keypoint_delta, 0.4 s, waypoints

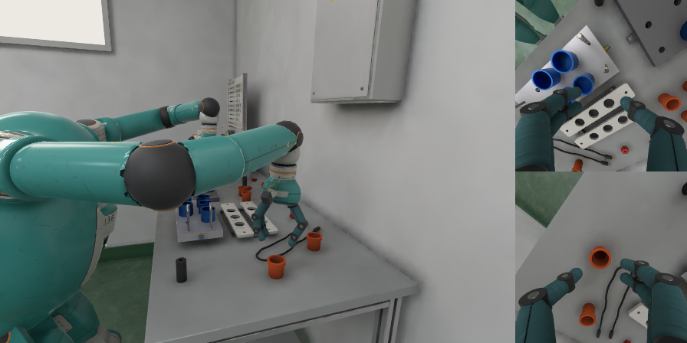R 55 289 589, -3 100 2, -89 -3 45, 54, tips 0 -36 145, 12 35 147, -12 35 147. L -174 229 969, -2 100 -3, 39 4 92, 55, tips 0 36 145, 12 -35 146, -12 -35 146. Base. Camera 390, 1 22 98, 100 -2 0

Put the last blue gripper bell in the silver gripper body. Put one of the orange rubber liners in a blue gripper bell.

R500501500496500502504500498t500500500i500500499m500500499 L484505592499499507501500496t500500500i500500500m500500500 B500500500
